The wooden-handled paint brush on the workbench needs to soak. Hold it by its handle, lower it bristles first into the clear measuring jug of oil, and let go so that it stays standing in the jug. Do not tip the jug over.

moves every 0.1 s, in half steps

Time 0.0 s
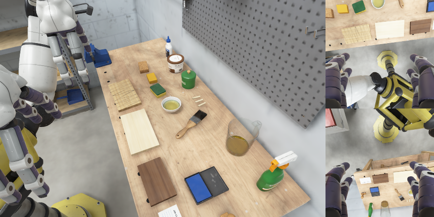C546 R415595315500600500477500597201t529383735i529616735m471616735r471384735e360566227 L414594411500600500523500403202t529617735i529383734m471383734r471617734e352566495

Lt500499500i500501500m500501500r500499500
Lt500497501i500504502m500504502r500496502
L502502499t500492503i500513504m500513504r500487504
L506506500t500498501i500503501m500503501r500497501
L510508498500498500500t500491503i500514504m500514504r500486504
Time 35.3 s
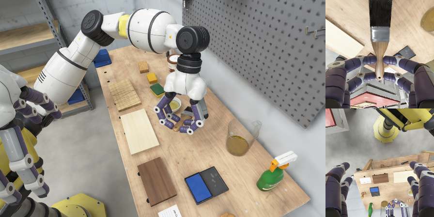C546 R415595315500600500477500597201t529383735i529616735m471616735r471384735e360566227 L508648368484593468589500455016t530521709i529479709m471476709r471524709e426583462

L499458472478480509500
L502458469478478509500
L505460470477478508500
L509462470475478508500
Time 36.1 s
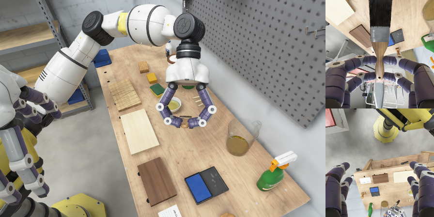C546 R415595316500600500477500597201t529383735i529616735m471616735r471384735e360566227 L513630353492574434599501489016t530521709i529479709m471476709r471524709e423587471

L532466473474474500500e491526541
L538466477473474498500e491528541
L540466481472474496500
L541468485472472496500
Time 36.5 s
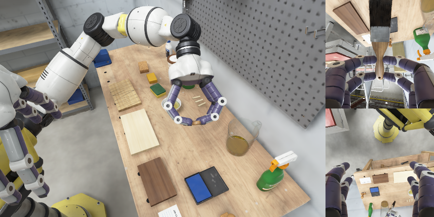C546 R415595315500600500477500597201t529383735i529616735m471616735r471384735e361566227 L522622347506561421600501507016t530521709i529479709m471476709r471524709e421591477

L546470485472472496500
L547474489474472496500
L550476490475472493500
L550474494476472490500
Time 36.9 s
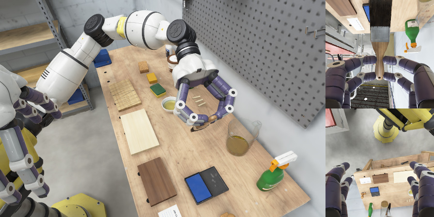C546 R415595315500600500477500597201t529383735i529616735m471616735r471384735e361566227 L533615344523546415596501527016t530521709i529479709m471476709r471524709e419595483

L548474501478472490500
L550478505479472492500
L551482507479472492500
L549484508482474488500
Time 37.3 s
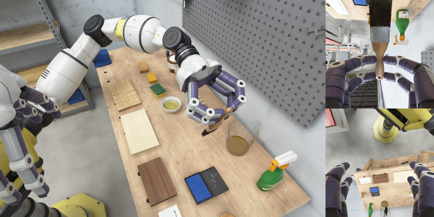C546 R415595315500600500477500597201t529383735i529616735m471616735r471384735e361566227 L545610345542532415589501545016t530521709i529479709m471476709r471524709e417597487

L548484510484472487500
L546486511485474489500
L547488513485474491500
L550494516487474490500
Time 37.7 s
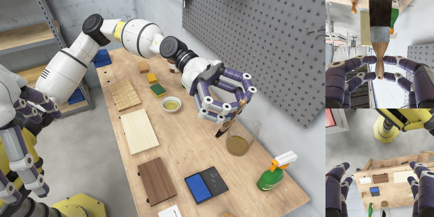C546 R415595315500600500477500597201t529383735i529616735m471616735r471384735e360566227 L556606348559520422580501560016t530521709i529479709m471476709r471524709e415596488

L543494514492476491500
L539496516493476490500
L537498517492476492500
L536500517495476493500
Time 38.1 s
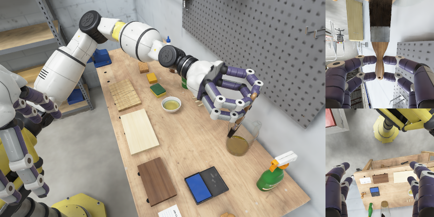C546 R415595315500600500477500597201t529383735i529616735m471616735r471384735e361566227 L565605352572512431569501572016t530521709i529479709m471476709r471524709e414591485

L536498517498478494500
L531498517498478496500
L529502518499478498500
L527502517502480499500
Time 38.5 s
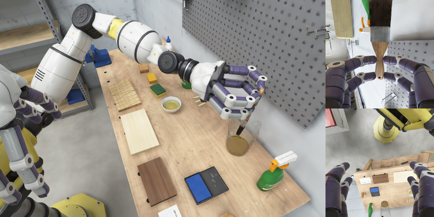C546 R415595315500600500477500597201t529383735i529616735m471616735r471384735e361566227 L573605357581509442559501581016t530521709i529479709m471476709r471524709e412581477

L527500517502482499500
L524498516502482499500e484438437
L521498515502484499500e485440435
L518498512503484501500e487450443
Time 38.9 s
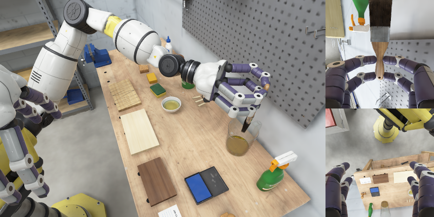C546 R415595315500600500477500597201t529383735i529616735m471616735r471384735e361566227 L578605361587508451550500587016t530521709i529479709m471476709r471524709e410571467

L516500513503486501500e490460450
L516502513501488502500e493468457
L513500510500490500500e497478467
L509500507502492499500e497482473
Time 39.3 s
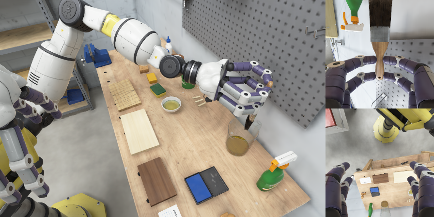C546 R415595315500600500477500597201t529383735i529616735m471616735r471384735e361566227 L581605363590509456544500590016t530521709i529479709m471476709r471524709e409566460

L507502506502492499500e499488481
L506500504500494500500e500494489
L503500501e502498495
Le501498497
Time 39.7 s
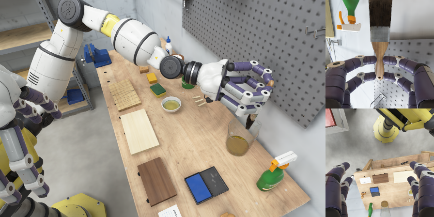C546 R415595315500600500477500597201t529383735i529616735m471616735r471384735e361566227 L582605364591509460540500592016t530521709i529479709m471476709r471524709e410565459

L500500500
hold
hold
L500502500e501504502
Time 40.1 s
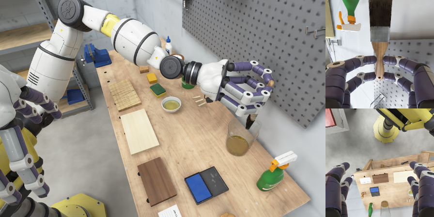C546 R415595315500600500477500597201t529383735i529616735m471616735r471384735e361566227 L582605364591509460540500592016t530521709i529479709m471476709r471524709e410565458

L500504500e505508507
L502510499e507512510
L502512499t500495498i500511495m500512494e510516513
L500520500e511520517
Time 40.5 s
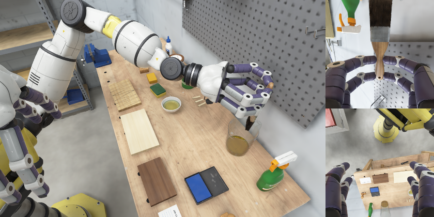C546 R415595315500600500477500597201t529383735i529616735m471616735r471384735e360566227 L582607364591509460540500592016t530521709i529479709m471476709r471524709e411567460

L500522500e513522521
L500524500e516526522
L501528502e516526522
L501532502e515526520
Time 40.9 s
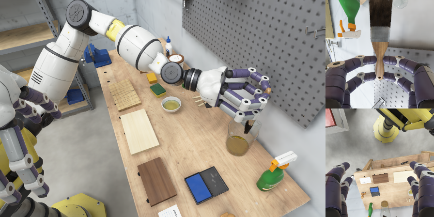C546 R415595315500600500477500597201t529383735i529616735m471616735r471384735e360566226 L582613364591509460540500592016t530521710i529479709m471476709r471524709e414572464

L500532500e513524516
L499536498e514524513
L499536498e514524513
L500538500e514524512
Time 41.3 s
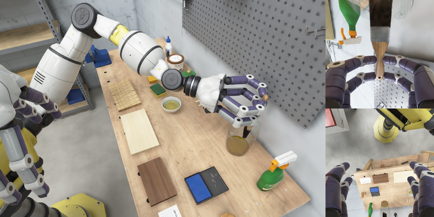C546 R415595315500600500477500597201t529383735i529616735m471616735r471384735e360566227 L582621364591509460540500592016t530521710i529479709m471476709r471524709e417576466

L500536500e514524512
L500538500e515524511
L500538500e515522511
L497538499e514524512
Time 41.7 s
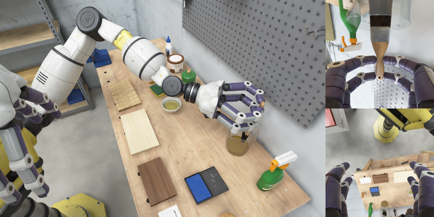C546 R415595315500600500477500597201t529383735i529616735m471616735r471384735e360566227 L582629364591509460540500592016t530521710i529479709m471476709r471524709e420581468

L497538499e513524510
L500536500e513522510
L503532501e512520508
L500530500e511520506
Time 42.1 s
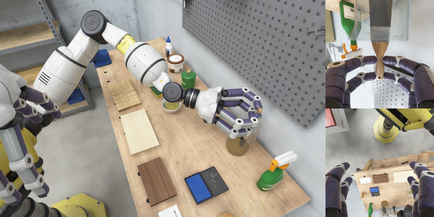C546 R415595315500600500477500597201t529383735i529616735m471616735r471384735e360566227 L582636364591509460540500592016t530521710i529479709m471476709r471524709e423586470

L498528501e509518507
L498524501e508514508
L500522500e509514505
L500520500e506512504
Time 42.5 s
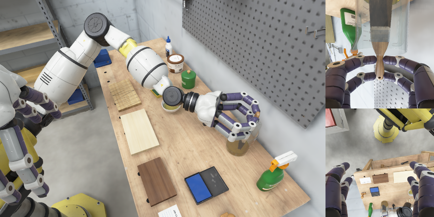C546 R415595315500600500477500597201t529383735i529616735m471616735r471384735e361566227 L582642364591509460540500592016t530521710i529479709m471476709r471524709e424589471

L500516500e503510503
L498508501e503506503
L498506501e501502502
hold
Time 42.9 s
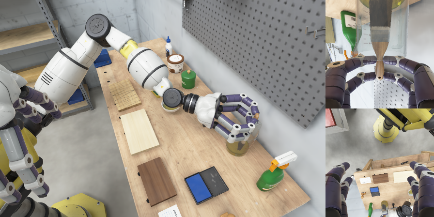C546 R415595315500600500477500597201t529383735i529616735m471616735r471384735e360566227 L582644364591509460540500592016t530521710i529479709m471476709r471524709e425590471

L500504500501500502500
hold
hold
Lt500496498i500508496m500509495r500490495
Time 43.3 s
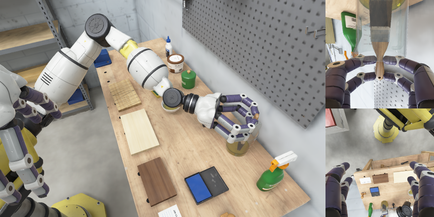C546 R415595315500600500477500597201t529383735i529616735m471616735r471384735e361566227 L582644364591509460540500592016t530521710i529479709m471476709r471524709e425590471

Lt500499500i500503499m500503499r500496499
Lt500501500i500499500m500499500r500501500
Lt500503500i500497500m500497500r500503500
Lm500498500
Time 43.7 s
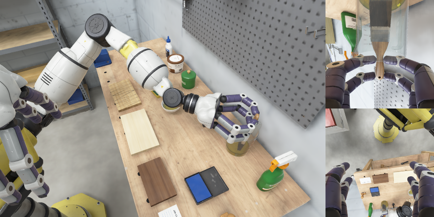C546 R415595315500600500477500597201t529383735i529616735m471616735r471384735e361566227 L582644364591509460540500592020t530523710i529477710m471474710r471526710e425590471

hold
Lt500504500i500496500m500499500r500501500
hold
Li500496501m500499501r500501501
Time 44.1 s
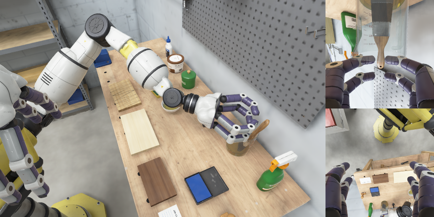C546 R415595315500600500477500597201t529383735i529616735m471616735r471384735e361566227 L582644364591509460540500592028t530527710i529473710m471473710r471527710e425590471

Lm500499501
Lt500504501i500496501m500496501r500504501
Li500496500
hold
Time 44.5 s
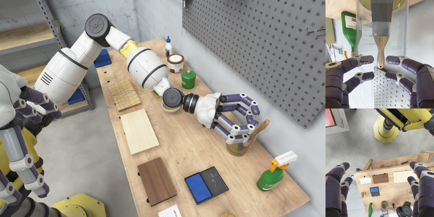C546 R415595315500600500477500597201t529383735i529616735m471616735r471384735e361566227 L582644364591509460540500592036t530531711i529469711m471469711r471530711e425590471

hold
Lt500504500i500496500m500496500r500504500
hold
hold
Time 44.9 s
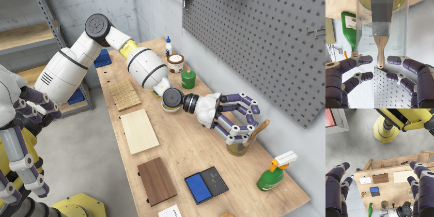C546 R415595315500600500477500597201t529383735i529616735m471616735r471384735e361566227 L582644364591509460540500592043t530534711i529466710m471466711r471534711e425590471

hold
hold
hold
L498498501
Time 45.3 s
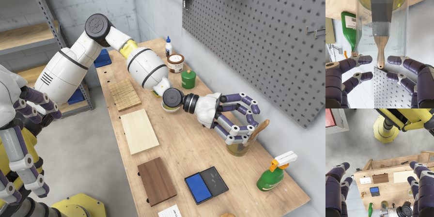C546 R415595315500600500477500597201t529383735i529616735m471616735r471384735e361566227 L582644364591509460540500592044t530535711i529465711m471465711r471535711e425590471

L494494502
L489492505
L486490508
L481486510
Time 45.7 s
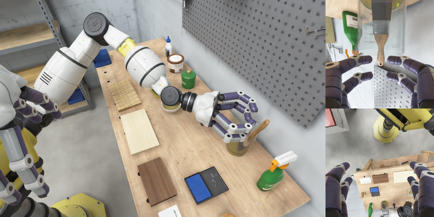C546 R415595315500600500477500597201t529383735i529616735m471616735r471384735e361566227 L579642366591509460540500592044t530535711i529465711m471465711r471535711e423589472

L477484512
L472478512
L471478512t500503502i500497502m500497502r500503502
L467476514
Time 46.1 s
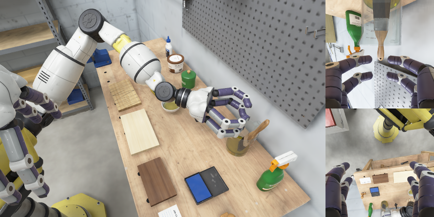C546 R415595315500600500477500597201t529383735i529616735m471616735r471384735e361566227 L573638368591509460540500592047t530536712i529464711m471464712r471536712e418586476

L463474516t500503504i500494508m500494508r500506508
L461472516t500503505i500496507
L461472516t500503507i500495510m500495510r500505510
L460470519t500505509i500497507m500497507r500503507
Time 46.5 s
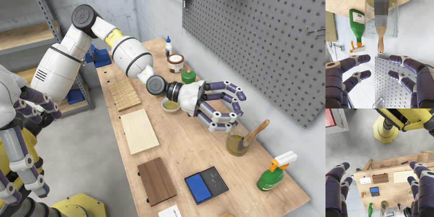C546 R415595315500600500477500597201t529383735i529616735m471616735r471384735e361566226 L565632372591509460540500592058t530541719i529457721m471457722r471543722e410582481

L458468520t500504508i500497507m500497507r500503507
L459470522t500505510i500497508m500497507r500504507
L460472519t500503505m500497506r500503506
L462472518t500505508i500496508m500496508r500504508
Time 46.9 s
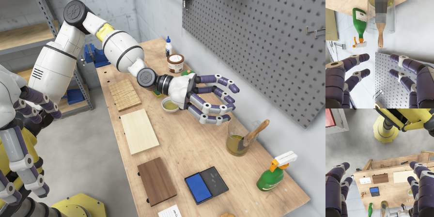C546 R415595315500600500477500597201t529383735i529616735m471616735r471384735e361566226 L557626376591509460540500592067t530546729i529453730m471453729r471547730e400579486

L462472518t500500503m500497505r500502505
L461472516t500506504i500495503m500495503r500504503
L461474516t500506502i500496501m500496501r500504501
L465478515t500508501i500495500m500495500r500506500
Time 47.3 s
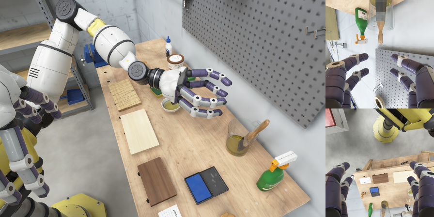C546 R415595315500600500477500597201t529383735i529616735m471616735r471384735e361566226 L547620380591509460540500592079t530553735i529448735m471448735r471552735e390576490

L467478514i500496500m500496500
L471480512t500505500i500495500m500495500r500505500e462480503
L474480511t500505500i500494500m500494500r500506500
L478484509t500505500i500494500m500494500r500506500
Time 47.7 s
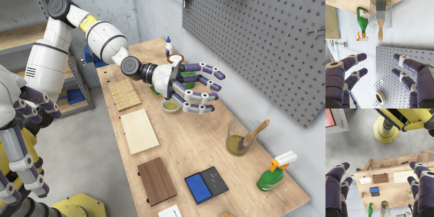C546 R415595315500600500477500597201t529383735i529616735m471616735r471384735e361566226 L541615382591509460540500592092t530559734i529442735m471442735r471559735e382573492

L483490507t500505500i500494500m500494500r500506500
L492492506t500505500i500495500m500495500r500505500
L494494502t500503500
hold
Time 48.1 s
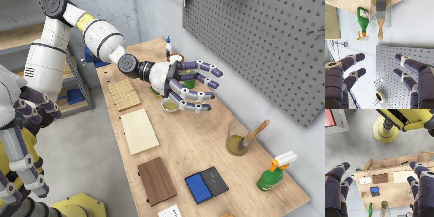C546 R415595315500600500477500597201t529383735i529616735m471616735r471384735e361566226 L539614383591509460540500592102t530564734i529437735m471436735r471564735e378571492

hold
hold
hold
hold
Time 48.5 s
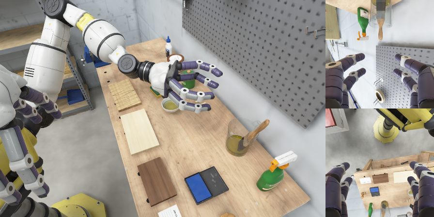C546 R415595315500600500477500597201t529383735i529616735m471616735r471384735e361566227 L539614383591509460540500592102t530564734i529436735m471436735r471564735e378571492

hold
hold
hold
hold
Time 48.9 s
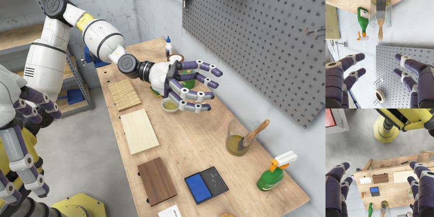C546 R415595315500600500477500597201t529383735i529616735m471616735r471384735e361566227 L539614383591509460540500592102t530564734i529436735m471436735r471564735e378571492

hold
hold
hold
hold
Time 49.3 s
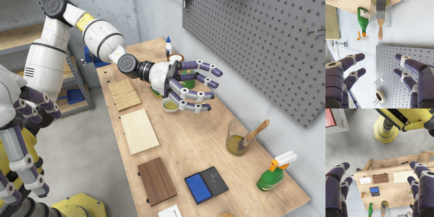C546 R415595315500600500477500597201t529383735i529616735m471616735r471384735e361566227 L539614383591509460540500592102t530564734i529436735m471436735r471564735e378571492

hold
hold
hold
hold
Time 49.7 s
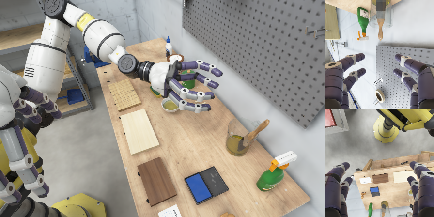C546 R415595315500600500477500597201t529383735i529616735m471616735r471384735e361566227 L539614383591509460540500592102t530564734i529436735m471436735r471564735e378571492

done
